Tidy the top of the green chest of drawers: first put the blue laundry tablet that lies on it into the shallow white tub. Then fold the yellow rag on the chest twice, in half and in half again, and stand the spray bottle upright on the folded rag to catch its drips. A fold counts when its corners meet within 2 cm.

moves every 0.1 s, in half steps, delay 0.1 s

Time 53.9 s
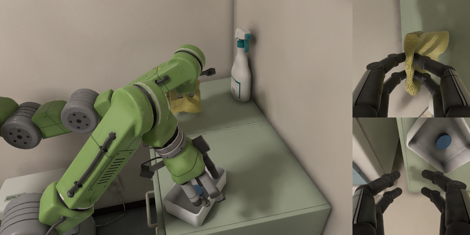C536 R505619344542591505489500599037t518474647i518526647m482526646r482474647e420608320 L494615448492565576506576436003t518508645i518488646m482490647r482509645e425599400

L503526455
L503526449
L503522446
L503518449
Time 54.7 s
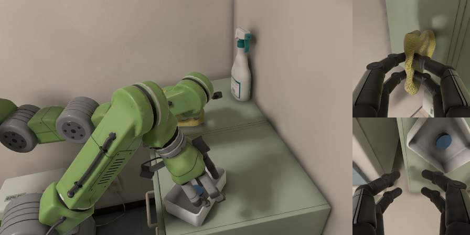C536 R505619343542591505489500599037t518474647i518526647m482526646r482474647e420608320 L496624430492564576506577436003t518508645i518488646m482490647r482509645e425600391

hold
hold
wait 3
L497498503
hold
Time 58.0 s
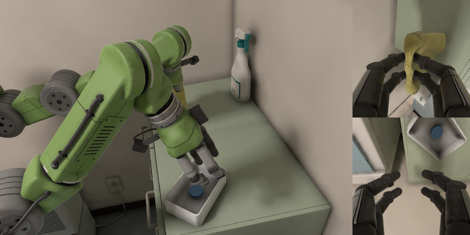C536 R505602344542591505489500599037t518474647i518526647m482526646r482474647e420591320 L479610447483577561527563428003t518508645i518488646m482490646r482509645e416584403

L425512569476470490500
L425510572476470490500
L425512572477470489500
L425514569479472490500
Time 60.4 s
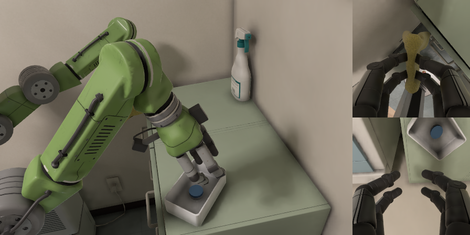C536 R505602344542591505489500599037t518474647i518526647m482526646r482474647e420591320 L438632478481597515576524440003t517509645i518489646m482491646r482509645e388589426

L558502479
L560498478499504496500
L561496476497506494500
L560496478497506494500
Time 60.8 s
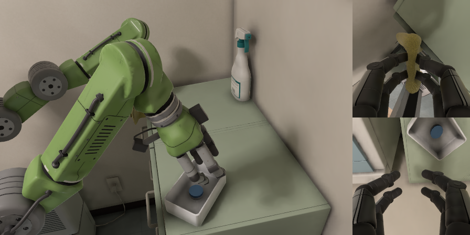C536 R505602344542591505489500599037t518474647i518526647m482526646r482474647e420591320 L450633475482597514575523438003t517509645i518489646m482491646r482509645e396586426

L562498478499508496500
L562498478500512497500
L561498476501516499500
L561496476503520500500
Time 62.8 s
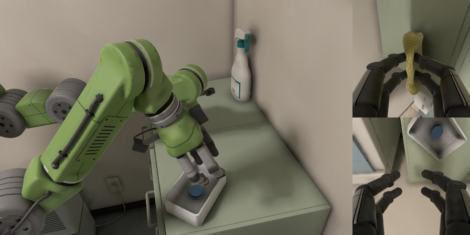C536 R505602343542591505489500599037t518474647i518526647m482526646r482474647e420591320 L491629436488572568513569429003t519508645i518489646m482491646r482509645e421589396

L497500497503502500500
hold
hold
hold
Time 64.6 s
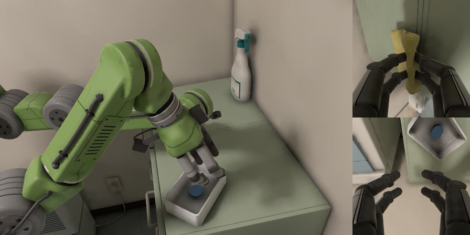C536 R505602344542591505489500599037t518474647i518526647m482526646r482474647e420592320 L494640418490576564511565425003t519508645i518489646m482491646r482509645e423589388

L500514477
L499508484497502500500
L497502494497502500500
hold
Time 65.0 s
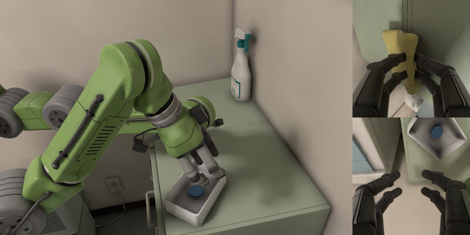C536 R505602343542591505489500599037t518474647i518526647m482526646r482474647e420592320 L494643413490578562511562423003t519508645i518489646m482491646r482509645e424588387

L496498501
Le506510500
hold
hold
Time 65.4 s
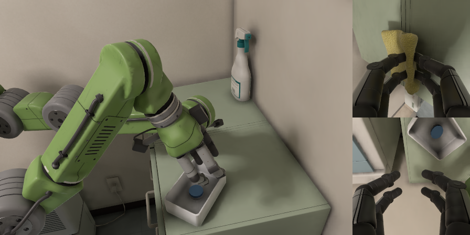C536 R505602343542591505489500599037t518474647i518526647m482526646r482474647e420592320 L494643412491579561511562422003t519508645i518489646m482491646r482509645e424589387

L496494504
L496490507503500500500
L494482514
L494476520506500500500
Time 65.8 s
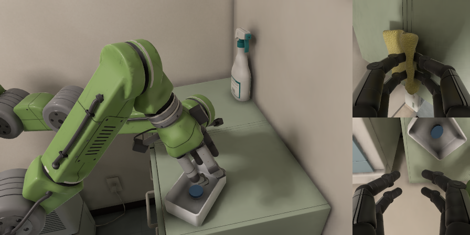C536 R505602343542591505489500599037t518474647i518526647m482526646r482474647e420592320 L494642413491578561511562422003t519508645i518489646m482491646r482509645e424589387

Re503498500 L491468528508500500500e500504508
L491466531510500501500e499502510
L491466534507500501500e499500513
L491466537506500500500e498496516
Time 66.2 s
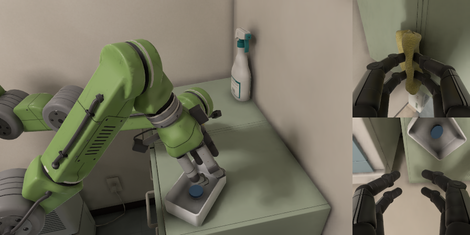C536 R505602344542591505489500599037t518474647i518526647m482526646r482474647e420591320 L494636418490575565511566426003t519508645i518489646m482491646r482509645e423590388

L490468538504500501500e497498517
L490468538504500501500e500498517
L491470540504500501500e500498517
L491470540506500500500e500498514
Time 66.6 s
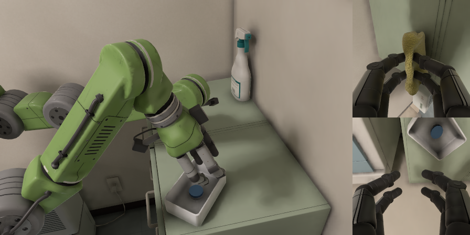C536 R505602344542591505489500599037t518474647i518526647m482526646r482474647e420591320 L492630426490573567511568427003t519508645i518489646m482491646r482509645e422589392

L491472534506500500500e500498511
L491476528504500501500e501498510
L493482521504500501500e501498507
L496488513e501498504
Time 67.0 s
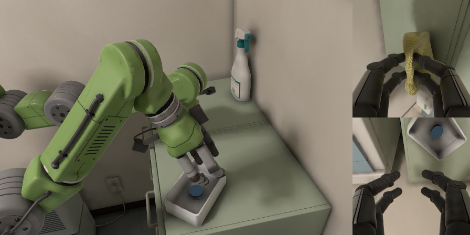C536 R505602344542591505489500599037t518474647i518526647m482526646r482474647e420591320 L491625433490571569511570429003t519508645i518489646m482491646r482509645e421589395

L497494506e501498501
Le503498500
hold
hold
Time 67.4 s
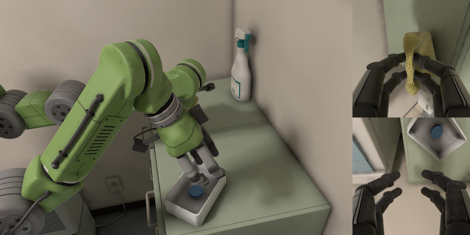C536 R505602344542591505489500599037t518474647i518526647m482526646r482474647e420591320 L491623435490571570511571430003t519508645i518489646m482491646r482509645e421589395

hold
hold
hold
hold
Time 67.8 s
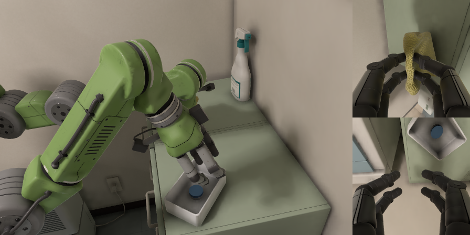C536 R505602344542591505489500599037t518474647i518526647m482526646r482474647e420591320 L491623435489571570511571430003t519508645i518489646m482491646r482509645e421589395

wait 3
L496494504
L496490507
L494482514
L493476521
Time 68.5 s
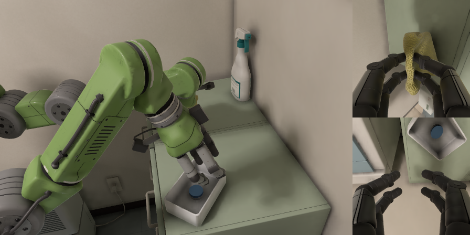C536 R505602344542591505489500599037t518474647i518526647m482526646r482474647e420591320 L491622436489571570511571430003t519508645i518489646m482491646r482509645e421589396

L491472528
L491474534
L490480535
L491484534
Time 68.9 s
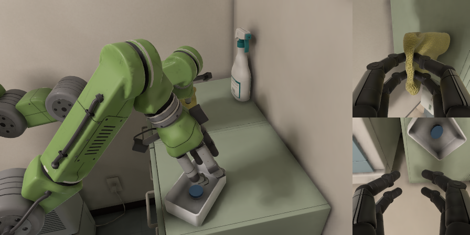C536 R505602344542591505489500599037t518474647i518526647m482526646r482474647e420591320 L490617442489571570511571430003t519508645i518489646m482491646r482509645e420588398

L494490523
L496492516
hold
hold
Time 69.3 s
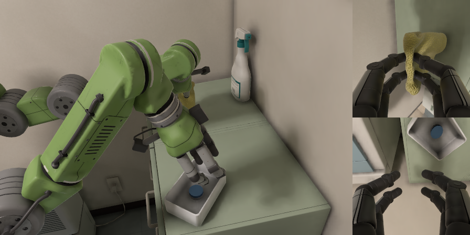C536 R505602344542591505489500599037t518474647i518526647m482526646r482474647e420591320 L489615447489571570511571430003t519508645i518489646m482491646r482509645e420588401

hold
hold
hold
L497500497
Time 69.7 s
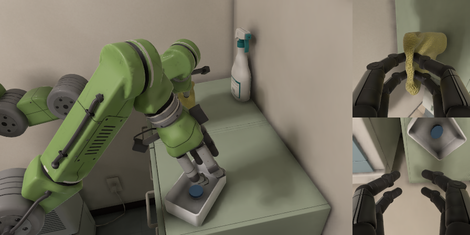C536 R505602344542591505489500599037t518474647i518526647m482526646r482474647e420591320 L489615447489571570511571430003t519508645i518489646m482491646r482509645e420588401

hold
hold
hold
hold
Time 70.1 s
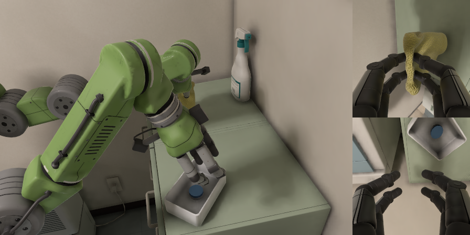C536 R505602344542591505489500599037t518474647i518526647m482526646r482474647e420591320 L489616447489571570511571430003t519508645i518489646m482491646r482509645e420588401

hold
hold
hold
hold
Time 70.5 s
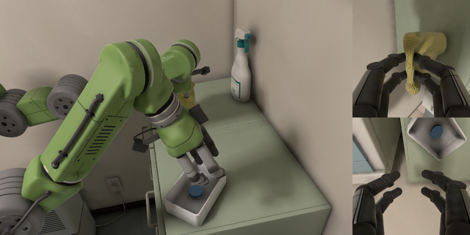C536 R505602344542591505489500599037t518474647i518526647m482526646r482474647e420591320 L489616447489571570511571430003t519508645i518489646m482491646r482509645e420588401

hold
hold
hold
L496498501496502501500
L496496504490502499500
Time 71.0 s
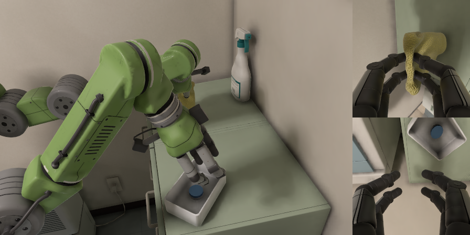C536 R505602344542591505489500599037t518474647i518526647m482526646r482474647e420591320 L489616447489571570511571430003t519508645i518489646m482491646r482509645e420588401

L494496511482500498500
L496496516473500496500
L494494520466500494500
L494496523463500494500
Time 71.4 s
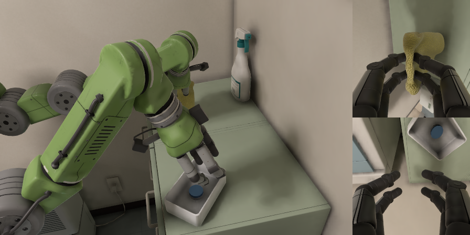C536 R505602344542591505489500599037t518474647i518526647m482526646r482474647e420591320 L489616449491579561511562422003t519508645i518489646m482491646r482509645e420585404

L493496524462500493500
L493496524460500494500
L491496523460500494500
L493494521460500494500e498468549
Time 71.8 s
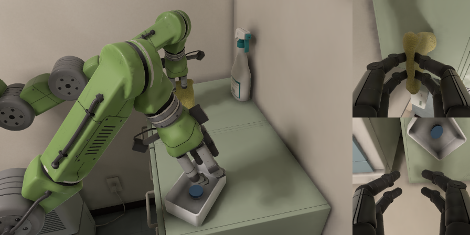C536 R505602344542591505489500599037t518474647i518526647m482526646r482474647e420591320 L488616453494592538513539409003t519508645i518489646m482491646r482510646e419579413

L494498517463500494500e500480548
L496502513469500494500e501488541
L497508500479500496500e500498523
L500512486e500508506
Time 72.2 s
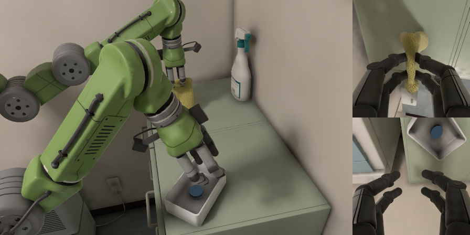C536 R505602344542591505489500599037t518474647i518526647m482526646r482474647e420591320 L488616456497599514514514402003t519509645i518489646m482492646r482510646e419574423

Re504498501 L502518470503500500500m500538473e503524483
Re503496500 L503520458516502502500e504532465
L506522449525500503500
L507524445531500506500
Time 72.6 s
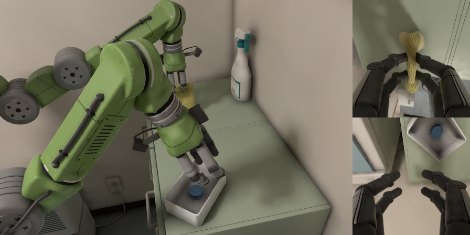C536 R505602344542591505489500599037t518474647i518526647m482526646r482474647e420591320 L488620451498599514514514402003t519509646i518490646m482492646r482510646e418578420

L506530446534500506500
L505532451535500504500
L503532455533500504500
L503528460530500504500
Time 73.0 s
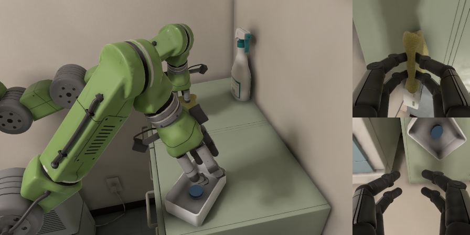C536 R505602344542591505489500599037t518474647i518526647m482526646r482474647e420591320 L490626442494593536514537408003t519508645i518489646m482491646r482510646e419586408

L502522470524500504500
L502514482516500502500
L499504493507500501500
hold
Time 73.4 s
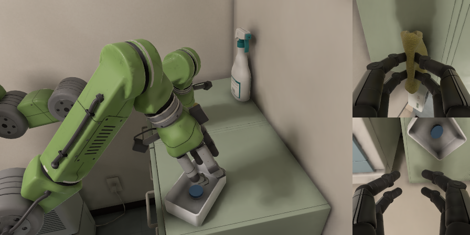C536 R505602343542591505489500599037t518474647i518526647m482526646r482474647e420591320 L491630436492585551513552415003t519508645i518489646m482491646r482509645e419591401

hold
hold
hold
hold
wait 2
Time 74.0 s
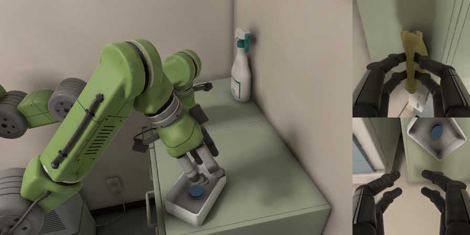C536 R505602344542591505489500599037t518474647i518526647m482526646r482474647e420591320 L491630436492585552512552416003t519508645i518489646m482491646r482509645e420591401

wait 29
L497490500
L497478503
L497462503503500500500
L496452499
L499450487
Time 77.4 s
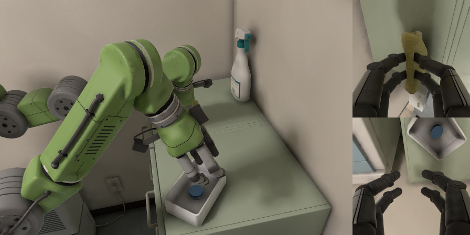C536 R505602344542591505489500599037t518474647i518526647m482526646r482474647e420591320 L491627436492585552512553416003t519508645i518489646m482491646r482509645e420589401

L502452482
L502466482
L500478489
L496498499499500499500
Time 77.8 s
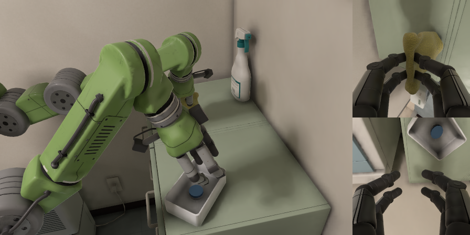C536 R505602344542591505489500599037t518474647i518526647m482526646r482474647e420591320 L492618433492585553512553416003t519508645i518489646m482491646r482509645e421582400

L494508511496500499500
L493518524493500499500
L493520532490500499500
L491522537486500497500
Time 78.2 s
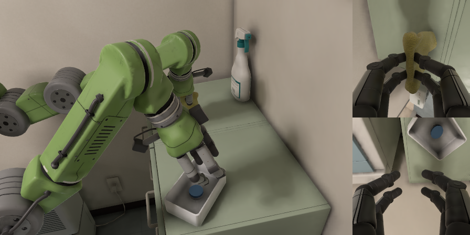C536 R505602344542591505489500599037t518474647i518526647m482526646r482474647e420591320 L491619435493586550513551415003t519508645i518489646m482491646r482509645e420583401

L491520537483500497500
L491516531479500496500
L491510523472500494500
L493504516466500494500
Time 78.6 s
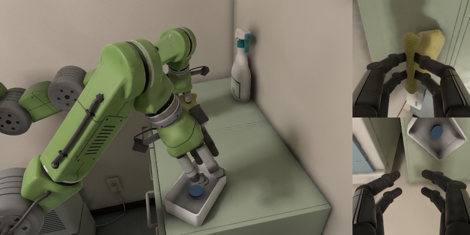C536 R505602344542591505489500599037t518474647i518526647m482526646r482474647e420591320 L490624442494592540514540409003t519508645i518489646m482491646r482509645e419584408

L496502510463500494500
L497500506462500493500
L497500506462500493500
L496500507460500494500
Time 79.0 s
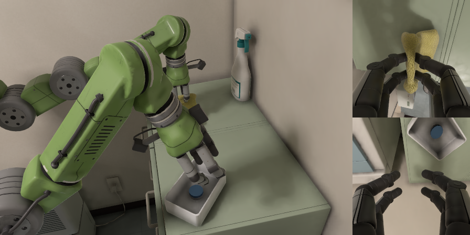C536 R505602344542591505489500599037t518474647i518526647m482526646r482474647e420591320 L490625444498599516515516402003t519509645i518489646m482491646r482509645e418580416

L496500507459500493500
L497502503462500493500
L496506499466500494500
L499510490473500496500i500538474
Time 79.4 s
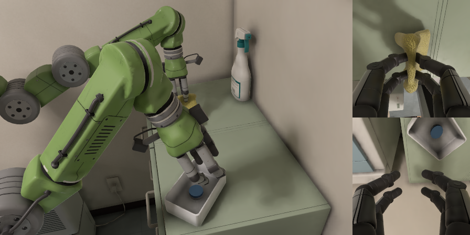C536 R505602344542591505489500599037t518474647i518526647m482526646r482474647e420591320 L490626444502599489515489402003t519509646i518490645m482492646r482510646e417576424

L500514480482500496500
L500518472490500499500
L502520467494500497500
L502516473496500499500
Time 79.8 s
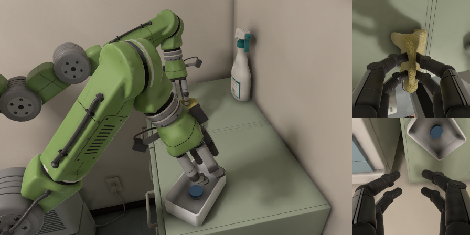C536 R505602344542591505489500599037t518474647i518526647m482526646r482474647e420591320 L490629441504597475514475404003t519509646i518490645m482492645r482510646e416576427

L500510483i500538475
hold
hold
hold
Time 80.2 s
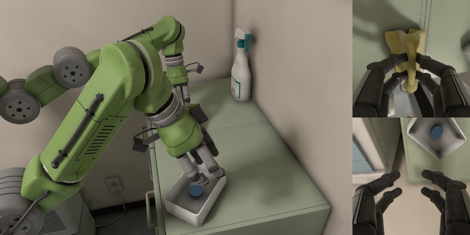C536 R505602344542591505489500599037t518474647i518526647m482526646r482474647e420591320 L491631437504596473514473405003t519509646i518490645m482492645r482510646e416578425

L497502497
Re503498500 L497506494503500500500e503516494
Re503496500 L499512490508500500500e504526487
L500516486513500501500
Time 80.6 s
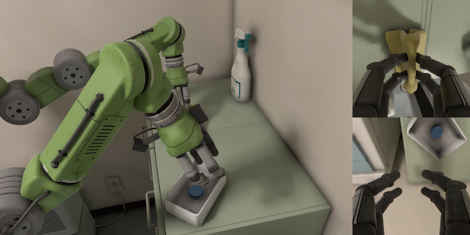C536 R505602344542591505489500599037t518474647i518526647m482526646r482474647e420591320 L491633437504597475514474404003t519509646i518490645m482492645r482510646e416579425

L499522482517500503500
L499528482518500504500
L499532479520500503500
L500530480520500503500
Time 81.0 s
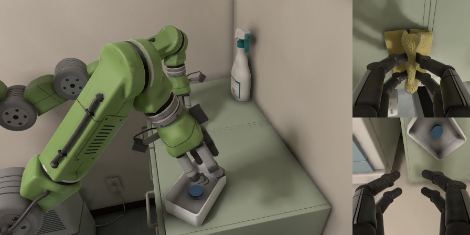C536 R505602344542591505489500599037t518474647i518526647m482526646r482474647e420591320 L491638434502599486515486402003t519509646i518490645m482492645r482510646e416584420

L500526483517500503500
L500522486514500503500i500538474
L499516490511500500500
L497512491507500501500i500538475m500537474r500462474
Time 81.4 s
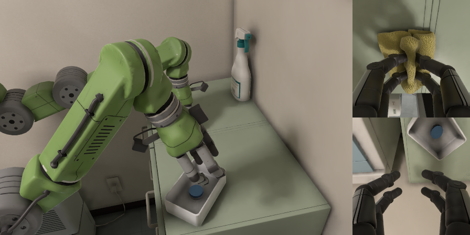C536 R505602344542591505489500599037t518474647i518526647m482526646r482474647e420591320 L492643431500600498515497401003t519509646i518490645m482492645r482510646e416589415

L497508494t500484490i500526485m500526484r500474484
Lt500505498i500501497m500500497r500499497
L499506499500500500500t500520501i500482501m500480501r500519501
Lt500522501i500478501m500477501r500522501
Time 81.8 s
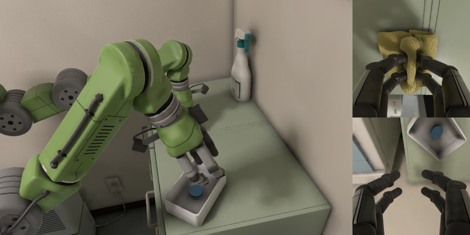C536 R505602344542591505489500599037t518474647i518526647m482526646r482474647e420591320 L492644431500600500515500401009t519513645i518489644m482489645r482512645e417590414

L496502499t500518502i500477502m500477502r500522502
Lt500510501i500489501m500489501r500516501
Li500498500m500498500r500511500
Lt500501500i500503500m500504500r500502500
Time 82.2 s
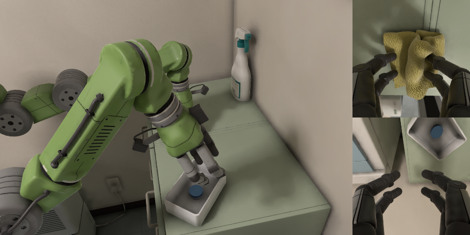C536 R505602344542591505489500599037t518474647i518526647m482526646r482474647e420591320 L492644431500600500515500401052t519534647i518466647m482466647r482534646e416590414

L499500499t500488497i500517496m500518496r500481496
Lt500476493i500531490m500531489r500464490
Lt500471490i500537484m500537484r500459484
Lt500482495i500521492m500521492r500476492
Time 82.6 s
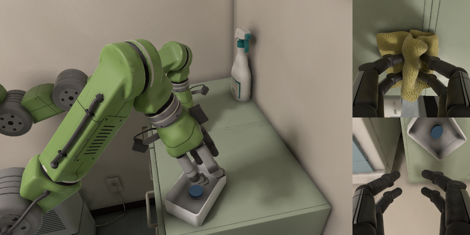C536 R505602344542591505489500599037t518474647i518526647m482526646r482474647e420591320 L492644431500600499515499401012t519517642i518489640m482489640r482513641e416590414

Lt500492499i500508499m500511498r500487497
Lt500497500i500502501m500505500r500493499
Lt500507502i500491504m500493503r500506502
Lt500514503i500482505m500484504r500515503
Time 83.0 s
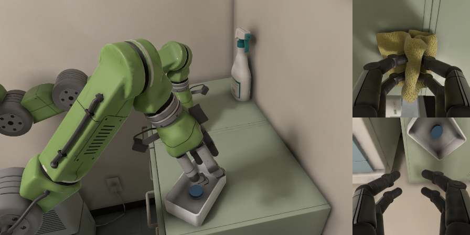C536 R505602344542591505489500599037t518474647i518526647m482526646r482474647e420591320 L492644431500600500515500401009t519515643i518490642m482488643r482512643e416590414

Lt500514503i500481504m500483503r500517503
Lt500511502m500487502r500516503
Lt499507502i500495501m500495501r500511502
Lt499505501r500508501
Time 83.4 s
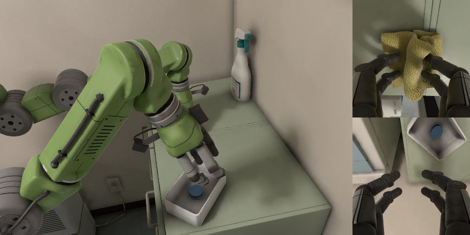C536 R505602344542591505489500599037t518474647i518526647m482526646r482474647e420591320 L492644431500600500515500401042t519530647i518471646m482471646r482529647e416590414

hold
Lt500500499i500501500m500501500r500502500
Lt500493498i500508498m500508498r500491498
Lt500487497i500516496m500516496r500481496
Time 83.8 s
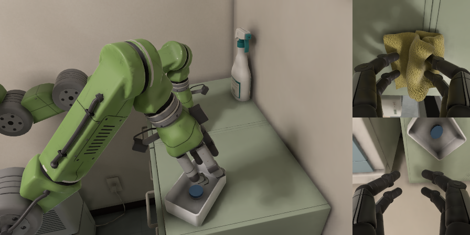C536 R505602344542591505489500599037t518474647i518526647m482526646r482474647e420591320 L492644431500600499515499401045t518532647i518471647m482471647r482533647e416590414

Lt500482495i500523492m500523492r500474492
Lt500488497i500515495m500515495r500483495
Lt500493500i500507499m500507499r500492499
Lt500498501i500500502m500501501r500498501
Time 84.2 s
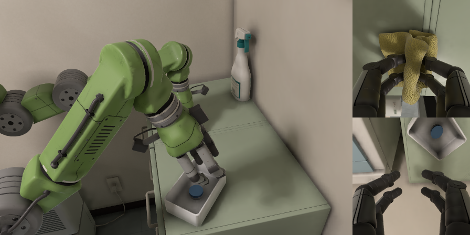C536 R505602344542591505489500599037t518474647i518526647m482526646r482474647e420591320 L492644431500600500515500401010t518516643i518490641m482489642r482514642e416590414

Lt500500502i500498503m500500502r500500502
Lm500499502
Li500498502r500501501
Lm500499501r500501501
L499496499t500500501i500499501m500499501r500501501
L499490499i500499501r500501501
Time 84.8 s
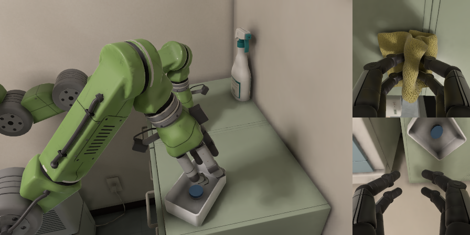C536 R505602344542591505489500599037t518474647i518526647m482526646r482474647e420591320 L492644431500600500515500401014t518516645i518486645m482486645r482515645e416590414

L496480499
L496470499
L496464499500504500500
L497460500500508497500
